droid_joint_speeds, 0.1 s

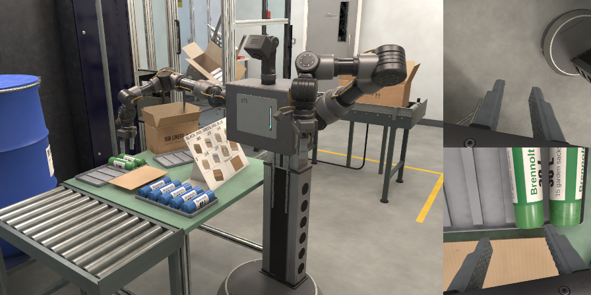R joints 14 100 -38 83 -65 7 -25, 293 -757 140, 3 -10 -99, -96 -28 0, 62. L joints 155 53 -126 132 -82 39 -65, 361 366 391, 0 0 -100, -70 -71 0, 30. Torso joints 745. Base. Camera 1408 1000 826, -69 -65 -32, -68 73 -2

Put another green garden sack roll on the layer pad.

[0.16, -0.80, 0.84, -0.49, -0.88, -0.87, -0.53, 0.43, 0.01, 0.00, 0.00, 0.01, 0.00, 0.00, 0.01, 0.73, 0.000, 0.000, 0.000, 0.00]
